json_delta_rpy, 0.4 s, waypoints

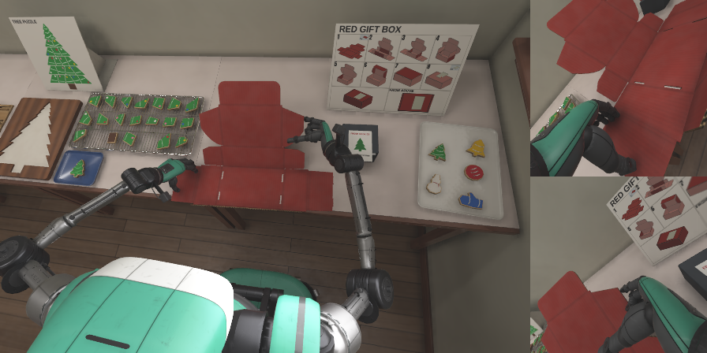R 641 -155 950, 23 94 -27, 91 -30 -29, 71, tips 15 -12 123, 15 103 125, 6 44 75, -10 40 66, -21 39 60. L 481 248 817, 1 0 -100, -86 51 -1, 78, tips 15 -1 125, 21 -95 125, 4 -94 125, -12 -95 122, -27 -94 107. Base. Camera 149 -210 1764, 36 16 -92, 13 -98 -12

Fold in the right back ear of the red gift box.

{"right": {"position": {"x": -8.7, "y": -17.8, "z": -8.3}, "rotation": {"roll": -6.8, "pitch": 4.2, "yaw": 4.4}, "grip": 0.75, "thumb": {"thumb_x": 0.0, "thumb_y": 0.0, "thumb_z": 0.1}, "index": {"index_x": 0.0, "index_y": 2.4, "index_z": -1.0}, "middle": {"middle_x": 0.1, "middle_y": -0.1, "middle_z": -0.1}, "ring": {"ring_x": -0.1, "ring_y": 0.1, "ring_z": -0.6}, "little": {"little_x": 0.7, "little_y": 0.1, "little_z": -0.4}}, "left": {"position": {"x": -3.8, "y": 2.6, "z": -19.1}, "rotation": {"roll": 0.1, "pitch": 1.2, "yaw": 0.1}, "grip": 0.93, "thumb": {"thumb_x": 1.9, "thumb_y": 6.6, "thumb_z": -0.9}, "index": {"index_x": 0.0, "index_y": 0.2, "index_z": 0.0}, "middle": {"middle_x": -0.9, "middle_y": -10.1, "middle_z": 0.9}, "ring": {"ring_x": 0.0, "ring_y": -0.2, "ring_z": 0.0}, "little": {"little_x": -0.1, "little_y": -1.3, "little_z": -0.3}}, "base": {"forward": 0.0, "left": -0.1, "turn_left": 0.0}}
